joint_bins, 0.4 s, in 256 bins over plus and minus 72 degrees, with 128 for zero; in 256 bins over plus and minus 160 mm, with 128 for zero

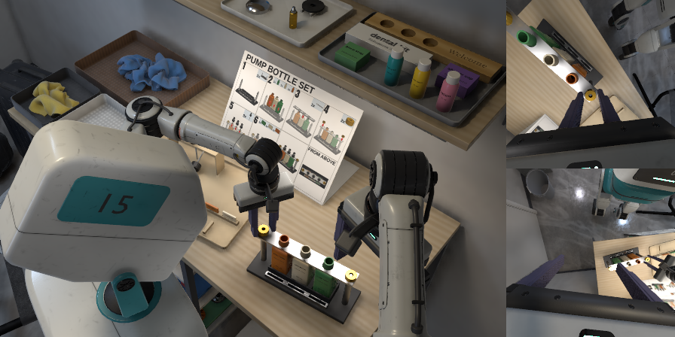R joints 141 34 -100 81 130 -115 53, 396 -194 470, 0 0 -100, 0 100 0, 128. L joints 92 42 -87 107 -88 94 -39, 440 176 152, 0 1 -100, -97 23 0, 35. Torso joints 378. Base. Camera 16 -464 1226, 35 57 -74, 84 -54 -1

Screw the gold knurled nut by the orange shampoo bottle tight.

128 128 128 127 128 127 128 255 131 128 125 128 130 127 212 69 126 128 128 128
